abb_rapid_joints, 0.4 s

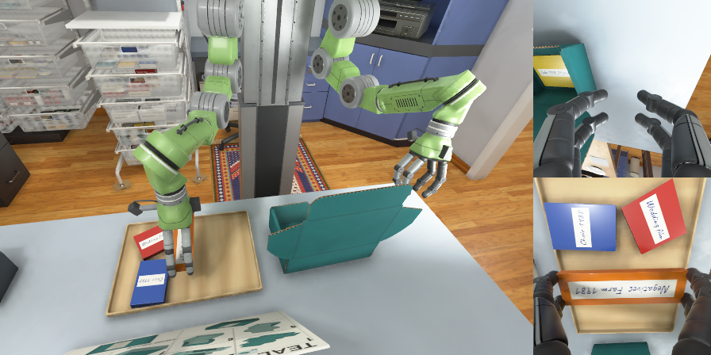R joints 16 3 62 43 52 -138 -145, 542 -334 953, 0 0 -100, -100 -2 0, 126, tips 19 -86 139, 18 87 138, -18 87 138, -18 -86 138. L joints 18 -23 88 54 68 -137 -51, 513 266 1030, 25 -20 -95, 4 98 -20, 39, tips 18 27 147, 18 -27 146, -18 -28 146, -18 27 147. Torso joints 761. Base. Camera 955 -227 1500, -74 16 -65, 17 98 5
T_ROB_R: MoveAbsJ [16.4,3.0,62.2,43.0,52.3,-137.8,-145.4], vmax, fine, tool0;
T_ROB_R: g_MoveTo 126.1;
T_ROB_R: Set_thumb [18.6,-85.8,138.7];
T_ROB_R: Set_index [18.4,87.2,137.9];
T_ROB_R: Set_middle [-18.4,87.0,137.7];
T_ROB_R: Set_ring [-18.4,-86.3,138.3];
T_ROB_L: MoveAbsJ [18.1,-23.1,87.7,53.8,68.0,-136.5,-51.1], vmax, fine, tool0;
T_ROB_L: g_MoveTo 38.6;
T_ROB_L: Set_thumb [18.4,27.5,146.8];
T_ROB_L: Set_index [18.4,-27.2,146.5];
T_ROB_L: Set_middle [-18.4,-27.5,146.5];
T_ROB_L: Set_ring [-18.4,27.2,146.6];
Set_torso [760.8];
Set_base [0.0,0.0,0.0];

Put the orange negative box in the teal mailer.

T_ROB_R: MoveAbsJ [9.6,-1.6,76.5,35.2,55.7,-142.2,-116.8], vmax, fine, tool0;
T_ROB_R: Set_thumb [18.6,-65.3,146.4];
T_ROB_R: Set_index [18.4,53.3,149.1];
T_ROB_R: Set_middle [-18.4,53.9,148.8];
T_ROB_R: Set_ring [-18.4,-52.8,149.2];
T_ROB_L: g_MoveTo 39.2;
T_ROB_L: Set_thumb [18.4,27.6,146.8];
T_ROB_L: Set_index [18.4,-27.9,146.4];
T_ROB_L: Set_middle [-18.4,-27.6,146.4];
T_ROB_L: Set_ring [-18.4,27.9,146.5];
Set_base [-0.1,0.2,0.0];
